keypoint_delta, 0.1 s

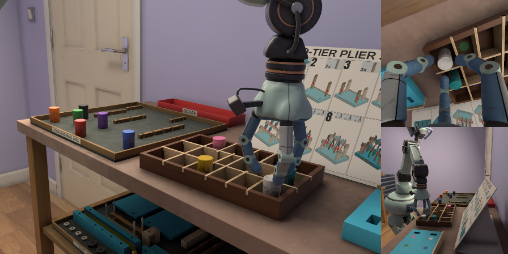R 148 210 529, 0 100 0, 1 0 100, 42, tips 0 -29 147, 25 14 147, -25 15 147. Base. Camera 280, 1 26 97, 100 -4 0

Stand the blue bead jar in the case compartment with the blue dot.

R500491500500500495500500504t500500500i500500500m500500500
